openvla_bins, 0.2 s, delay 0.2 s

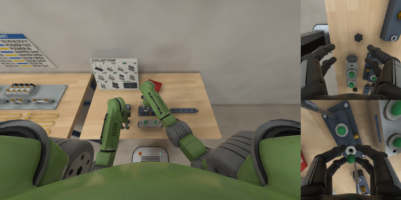R -16 54 826, 0 50 86, -34 81 -47, 19, tips 18 -17 147, 18 17 146, -18 18 147, -18 -18 147. L -174 154 731, 0 50 87, 0 -87 50, 74, tips 19 45 147, 18 -45 147, -18 -45 146, -18 45 147. Base. Head 0 60. Camera 851, 0 -50 -87

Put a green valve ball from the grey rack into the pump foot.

128 128 128 128 128 128 38 128 128 128 128 128 128 128 128 128 128 128 128 128 128 128 128 128 128 151 128 128 128 128 128 128 128 128 128 128 128 128 128 128 128 128 128
